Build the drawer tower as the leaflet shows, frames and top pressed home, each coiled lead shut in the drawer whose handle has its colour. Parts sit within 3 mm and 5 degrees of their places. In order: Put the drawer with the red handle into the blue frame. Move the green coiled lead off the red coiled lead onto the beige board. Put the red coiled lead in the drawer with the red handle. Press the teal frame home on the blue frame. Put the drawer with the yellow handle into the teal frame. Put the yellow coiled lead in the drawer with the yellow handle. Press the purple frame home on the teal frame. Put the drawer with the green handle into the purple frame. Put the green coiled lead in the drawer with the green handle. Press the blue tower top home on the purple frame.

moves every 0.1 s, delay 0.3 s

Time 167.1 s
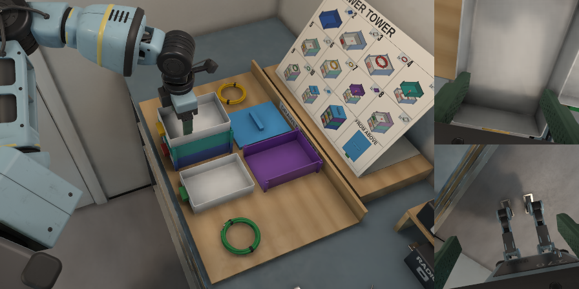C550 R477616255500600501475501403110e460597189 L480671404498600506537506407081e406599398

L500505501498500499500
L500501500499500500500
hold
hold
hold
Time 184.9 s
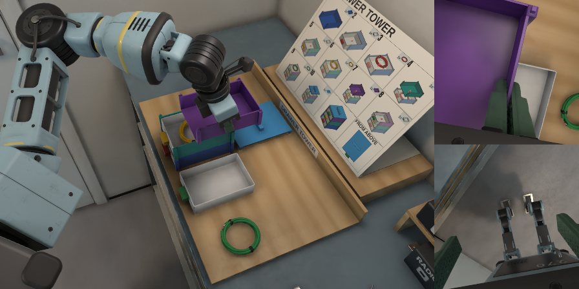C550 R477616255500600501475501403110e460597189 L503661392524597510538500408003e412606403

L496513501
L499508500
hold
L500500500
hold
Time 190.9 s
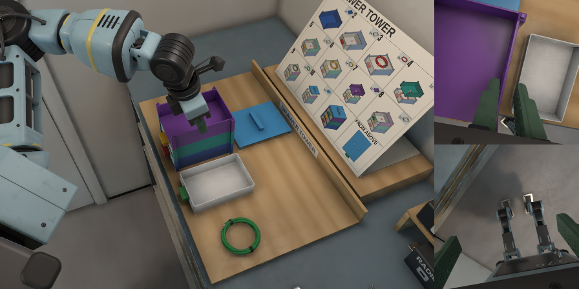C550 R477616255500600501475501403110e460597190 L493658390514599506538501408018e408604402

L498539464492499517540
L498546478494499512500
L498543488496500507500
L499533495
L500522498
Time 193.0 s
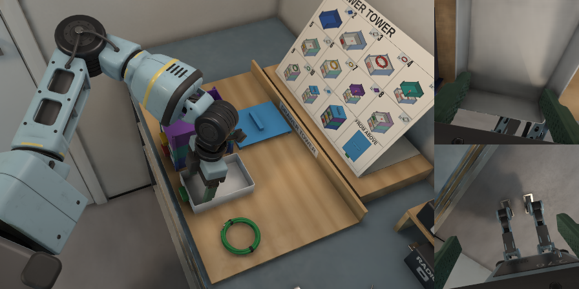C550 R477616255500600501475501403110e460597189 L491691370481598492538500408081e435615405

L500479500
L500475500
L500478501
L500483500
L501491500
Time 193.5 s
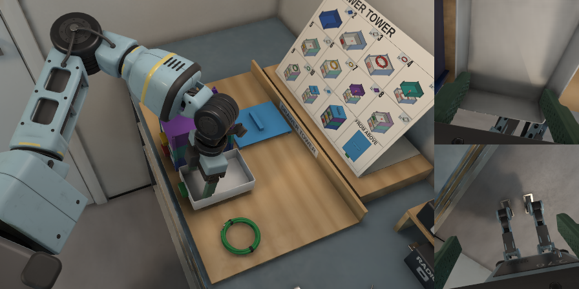C550 R477616255500600501475501403110e460597189 L491684370481598492538500408081e433612405

hold
L500500500
hold
hold
hold
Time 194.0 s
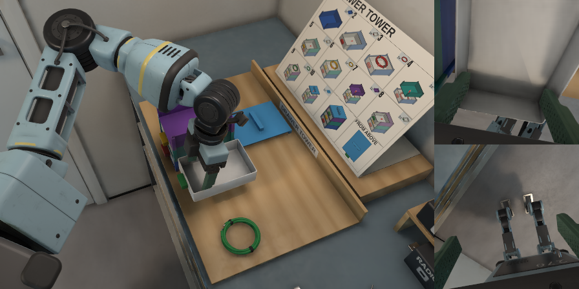C550 R477616255500600501475501403110e460597189 L491678370481598492538500408081e432611405

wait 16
L500487500e497500501
L499473500e495498500
L499460501
L498453503
L494449512499500499500
L489450523498500499500e477474491
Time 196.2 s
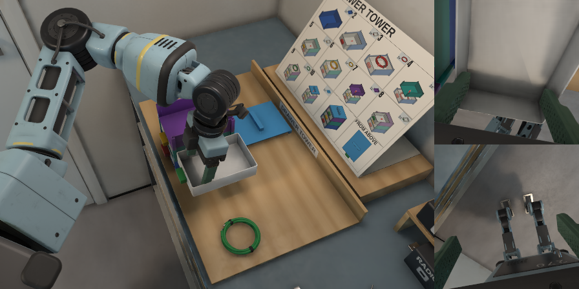C550 R477616255500600501475501403110e460597189 L491664371481598492538500408081e431610404

L483461536497501499500e470472488
L479477546497501499500e467479489
L477495550497500499500e470494495
L479508547498500499500
L484517536498500499500
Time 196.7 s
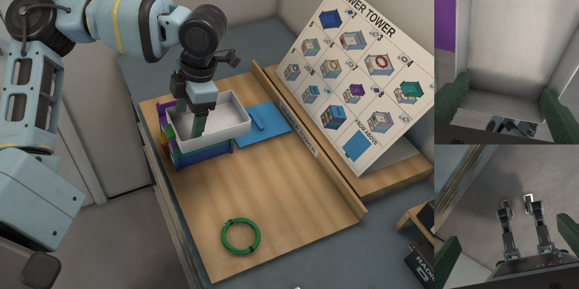C550 R477616255500600501475501403110e460597189 L484644386483598488538496407081e418599400

L489521524
L495520511500500500500
L499516503
hold
L500502500
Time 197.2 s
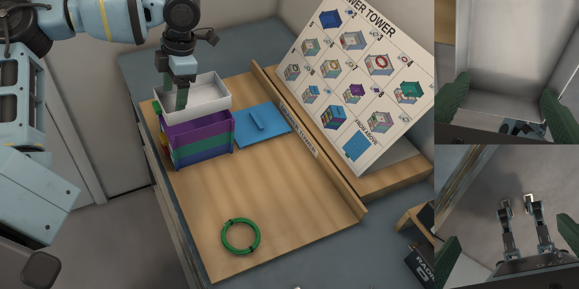C550 R477616255500600501475501403110e460597189 L477653403484598484538491408081e409603401

hold
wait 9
L501503499
L501506499
L500508500
L500508500
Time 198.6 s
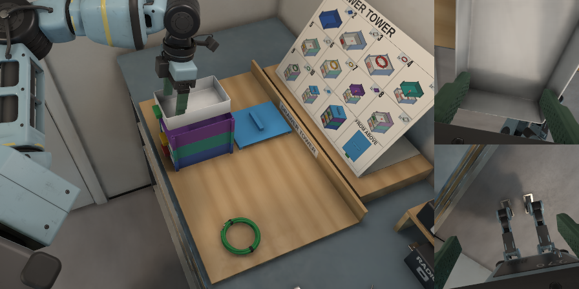C550 R477616255500600501475501403110e460597189 L477655403484598485538492408081e409603401

L500506501
L499503502501500500500
L499503501503500501500
L500504500505500502500
L500506499505500502500
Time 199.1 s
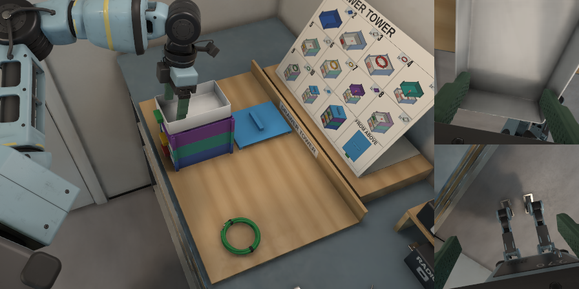C550 R477616255500600501475501403110e460597189 L477659403484598485538492408081e409604402

L501507499504500501500
hold
L500501500501500501500
hold
hold
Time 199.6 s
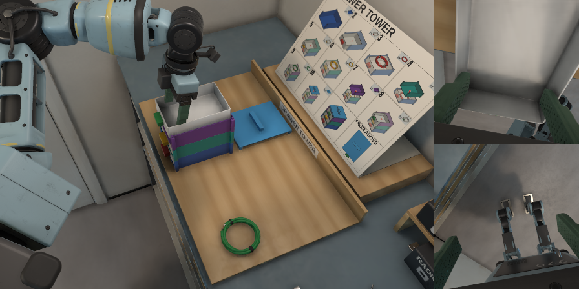C550 R477616255500600501475501403110e460597189 L477661403482598492538500407081e410603401

hold
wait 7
L500506500
L501512500
L502513501
L503511501
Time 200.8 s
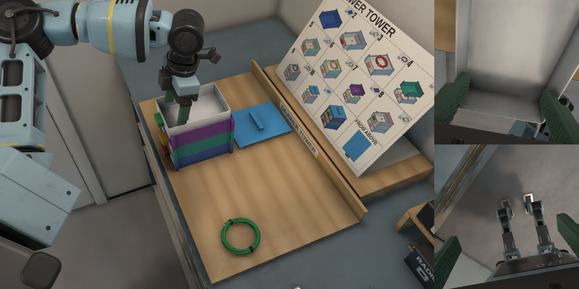C550 R477616255500600501475501403110e460597189 L477663403481598493538501407081e411603401

L503508501
L502505501
L502503501
hold
L501501500
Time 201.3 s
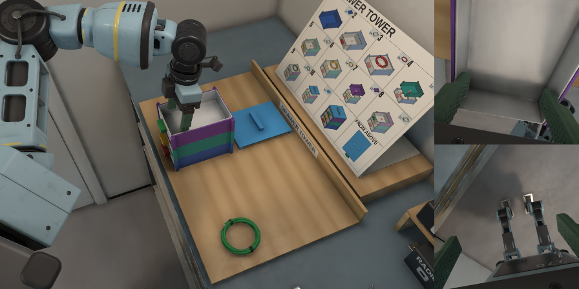C550 R477616255500600501475501403110e460597189 L478668403481598493538501407081e412604402

L500501500500500500490
L500501500500500500490
L500500500500500500490
L500500500500500500497
hold
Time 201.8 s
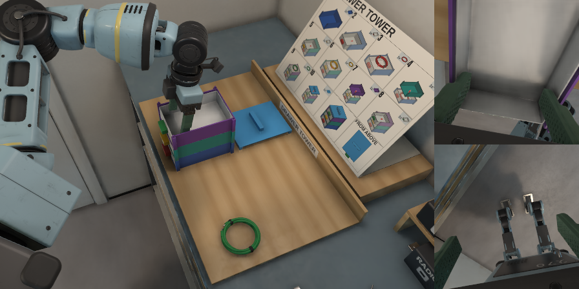C550 R477616255500600501475501403110e460597189 L478669403481598493538501407071e413605403

hold
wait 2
L500487500
L501475499500501500500
L503472496500505499500
L506476490500510498500
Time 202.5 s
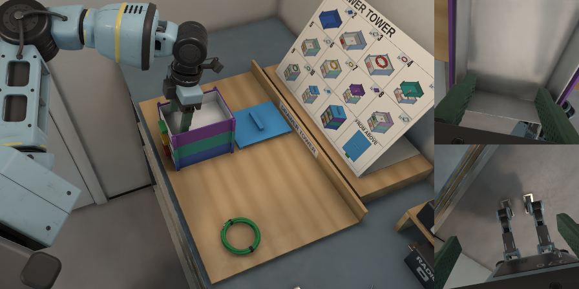C550 R477616255500600501475501403110e460597189 L479665403481598493538500407068e412604402

L515484476501519497500
L525493462501528496540
L530502453501531496540
L531508450500530496534
L529511453499527496500
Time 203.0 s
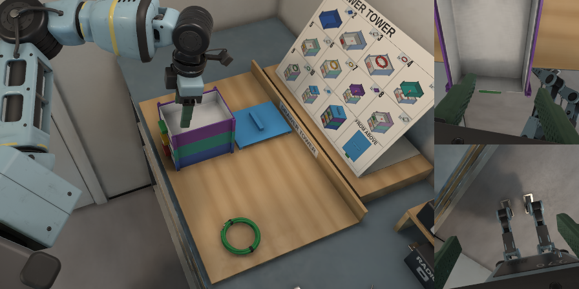C550 R477616255500600501475501403110e460597189 L487656390485599500503501400083e417604403

L527512457499524496500
L522512464499520497500e539535504
L517511472498516498500e532531501
L514510477498513498500e521510497
L513509479499512498500e512484493
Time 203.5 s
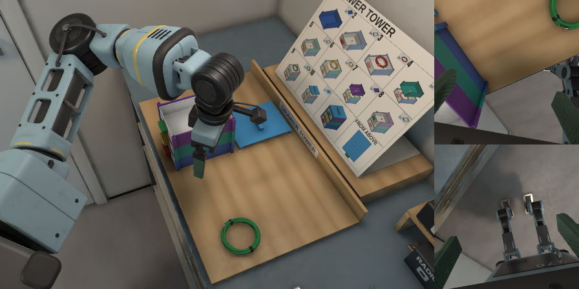C550 R477616255500600501475501403110e460597189 L500661368492600505461501408110e439618406

L515511476499514498500e512466487
L519517469498518498500e518461481
L523523464497522497500e526469478
L521528466497523497500
L517530473497521497500
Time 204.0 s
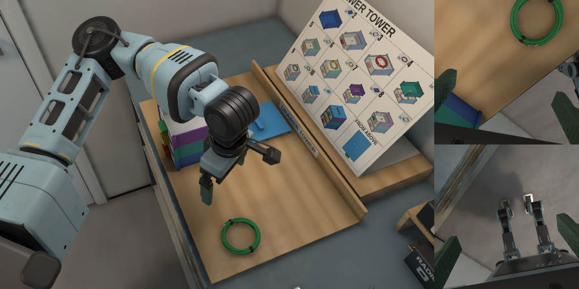C550 R477616255500600501475501403110e460597190 L509669352497600504433500426110e449609399

L511525483497514498500
L505519492498506499500
L502510497
L501503499500500499500
hold
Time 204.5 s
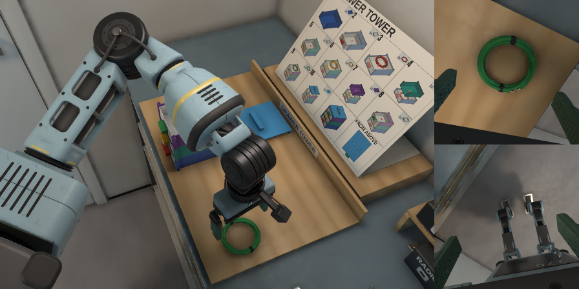C550 R477616255500600501475501403110e460597189 L515682341500600500416500446110e461606392

hold
L500511501
L500521501
L500525500
L500524499
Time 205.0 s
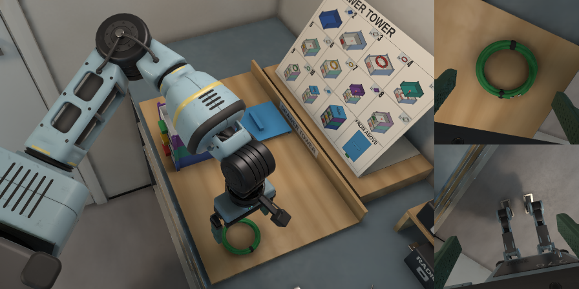C550 R477616255500600501475501403110e460597189 L515685341501600500416501446110e462606391

L500519500
L500513500
L500506500
hold
hold
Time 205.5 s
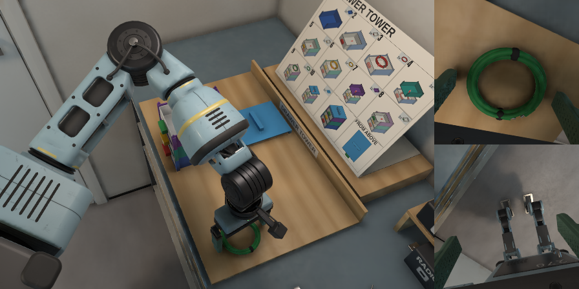C550 R477616255500600501475501403110e460597189 L515696341500600500416501446110e466609390

L500500500500500500460
L500500500500500500460
L500500500500500500460
L500500500500500500460
L500500500500500500490
L500500500500500500490
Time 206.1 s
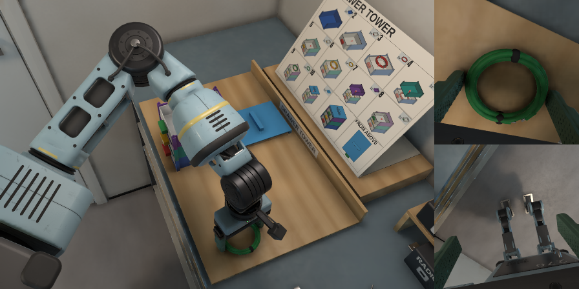C550 R477616255500600501475501403110e460597189 L515696341501600500416501446091e466609390

L500499500500500500490
L500492499
L500484499
L500477500
L500474501
L500477500
L500483500
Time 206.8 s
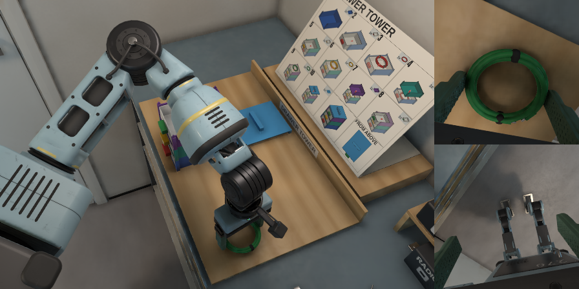C550 R477616255500600501475501403110e460597189 L515692341501600500416501446090e464607391

L500491500
L500497500
hold
hold
L497492507
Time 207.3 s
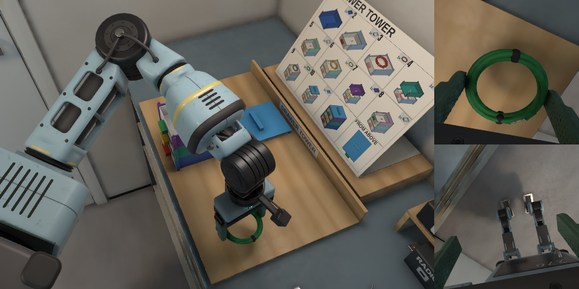C550 R477616255500600501475501403110e460597189 L515682341501600500416501446090e461605392

L493482516
L488475528
L484473537e470544529
L485479534e478552524
L489486527e489548514
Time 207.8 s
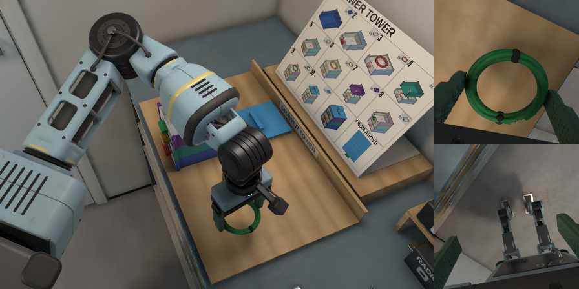C550 R477616255500600501475501403110e460597189 L513675348501600500416501446090e454610398

L491488522
L491489521e502552502
L491492519501500501500e499535501
L493496515e496512501
L495496511e494500502
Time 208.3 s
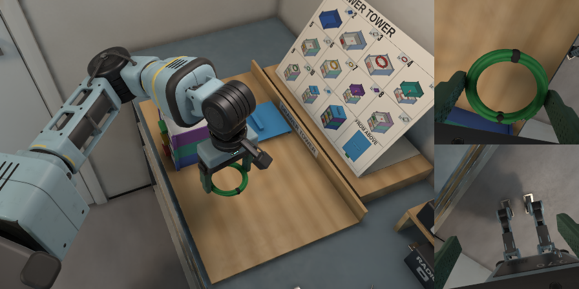C550 R477616255500600501475501403110e460597189 L506666364501600499416501446090e448640405

L496495510e492496503
L496497509e492497503
L496496509e493496503
L496496509e493496503
L496496509e493496503
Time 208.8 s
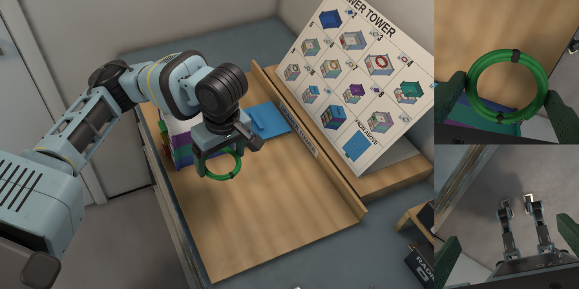C550 R477616255500600501475501403110e460597189 L504663370500600500416500446090e445642406

Re499499500 L496495509e492495502
Re499500500 L496496509e492495502
Re499500500 L496496509e492495502
Re499499499 L495494512e490494502
Re500499501 L493493517e486494503
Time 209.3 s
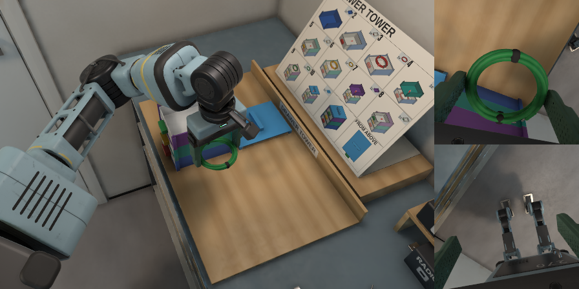C550 R477616255500600501475501403110e460597189 L502662374500600500416500446090e441640408

L492492520e484494502
Re499499499 L492493520e485493502
Re501503501 L492493521e485493503
L488492530e479494502
L483491542e471492502
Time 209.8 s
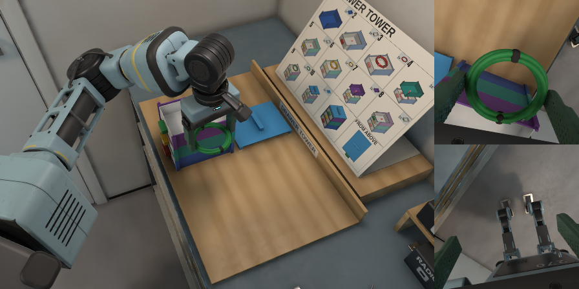C550 R477616255500600501475501403110e459596189 L498658384500600500416500446090e434637409

L481497544
L484505539
L490512526e485507500
L495515512e492509500
L499510503e496506500
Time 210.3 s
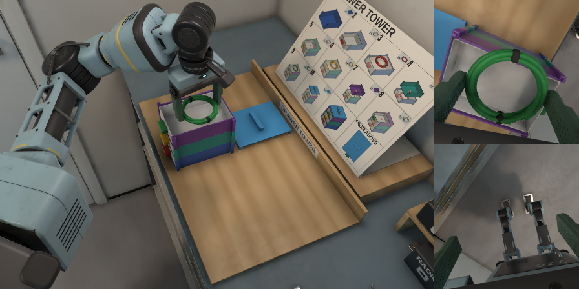C550 R477616255500600501475501403110e460597189 L490656404500600500416500446090e421634410

L500504500e500502500
Le501501500
hold
hold
L500503500500501500500
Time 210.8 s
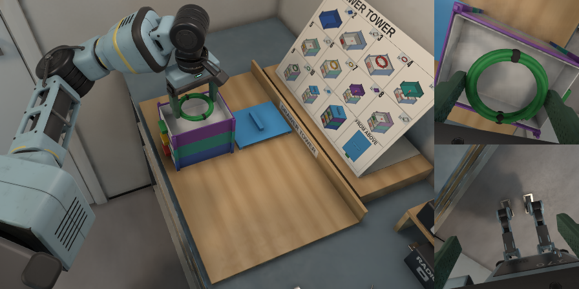C550 R477616255500600501475501403110e460597190 L489661407500600500416500446090e418637410

L500507501
L500513501
L500519501
L500520500e495508500
L500517500e497510500
L500511500
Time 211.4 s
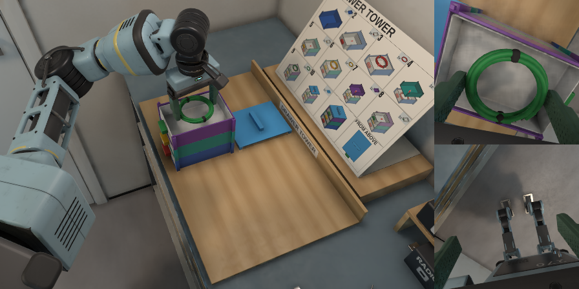C550 R477616255500600501475501403110e460597190 L489666408500600500415500447090e417637410

L500506500
hold
hold
L500502501
L500503501
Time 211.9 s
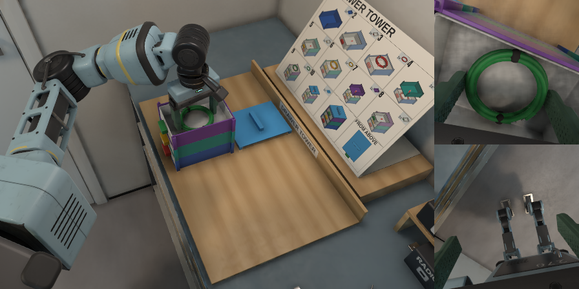C550 R477616255500600501475501403110e460597189 L489672408500600500415500447090e416640410

hold
L499501500500500500514
L500501500500500500511
hold
L500500500
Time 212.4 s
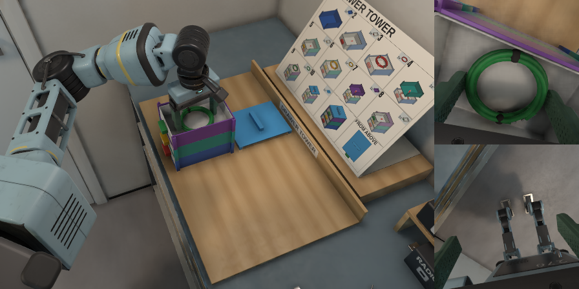C550 R477616255500600501475501403110e460597189 L489673408500600500415500447091e415640410

hold
hold
L500488500
L500476500500498500500
L502471501500492499500
L505472502499485499500
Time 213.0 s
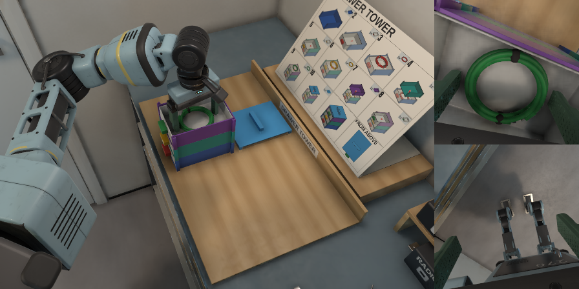C550 R477616255500600501475501403110e460597189 L489669408500600500415500447101e416640410

L509478504499476499500e514491500
L514484505499468499460e513490500
L516488506498464498460e514493500
L517490507499464497460e516497500
L519492507499464498460e517498499
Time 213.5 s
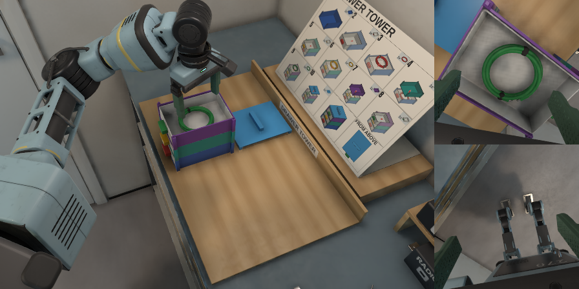C550 R477616255500600501475501403110e460597190 L494657410503600499445501416087e423637410

L520494507499464498470
L519496508500464497500
L520497508501464497500
L520498509501465497500
L520500510501464497500e519503498
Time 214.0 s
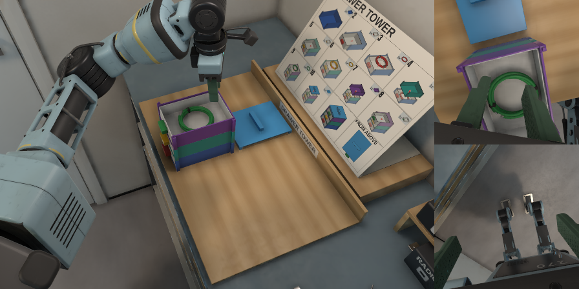C550 R477616255500600501475501403110e460597189 L504653414508600501513500401036e432636409

L520502510502464498500
L520503509502464498500
L519504508502464498500
L518507508502464498500
L518510509502464498500
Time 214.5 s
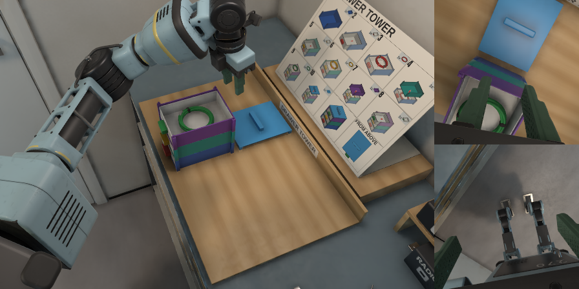C550 R477616255500600501475501403110e460597189 L516654418508599509573500432036e442636407

L517512509503464499500
L516515508503465500500
L515520508503464499500
L513526507503464499500
L511532506503467500500
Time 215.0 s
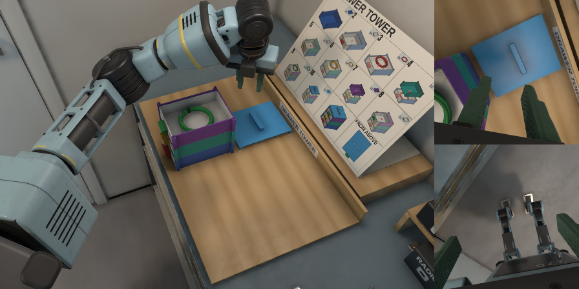C550 R477616255500600501475501403110e460597189 L525661423500599517600501494036e453634404

Re500500500 L508535504502477500500e509499496
L505536502501487500500e502501499
L501528501e499503501
L500520500
L500510500
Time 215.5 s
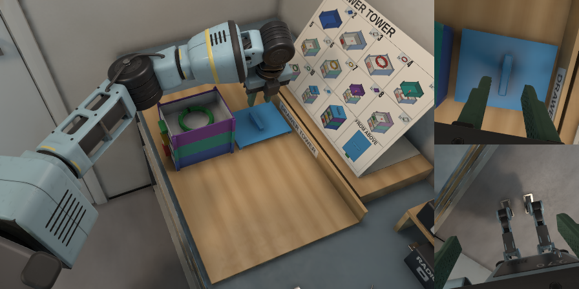C550 R477616255500600501475501403110e460597189 L530677425492598519593500538036e459635401

hold
hold
hold
L500508500
L500517500
L500520500500499500500
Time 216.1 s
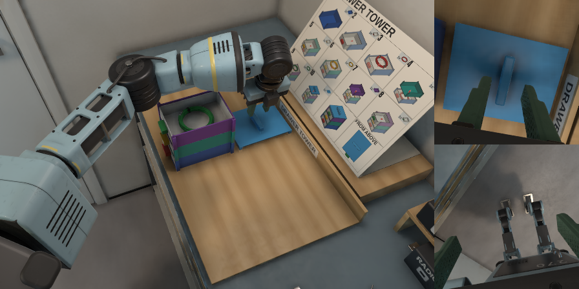C550 R477616255500600501475501403110e460597189 L530683425492598519592500538036e458636401

L500518500
L500514499
L500509499
hold
L500501501
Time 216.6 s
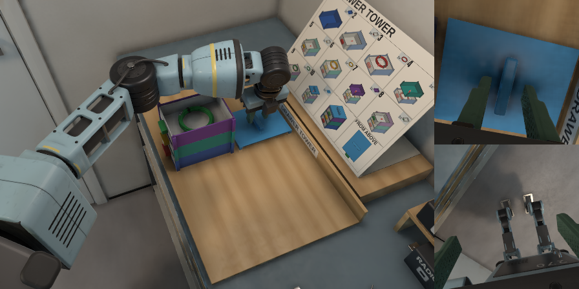C550 R477616255500600501475501403110e460597189 L530691425492598519592500539036e458637401

L500500500500500500464
hold
L500500500
hold
hold
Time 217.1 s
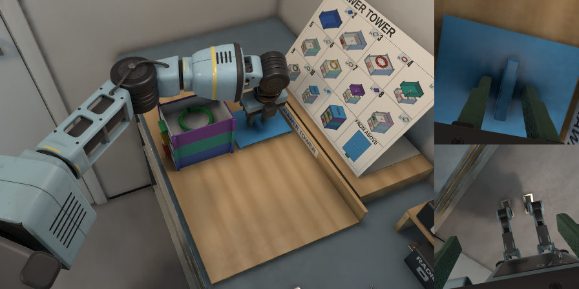C550 R477616255500600501475501403110e460597189 L530693425492598519592500539036e458637401

hold
hold
hold
L500499500
L500492500
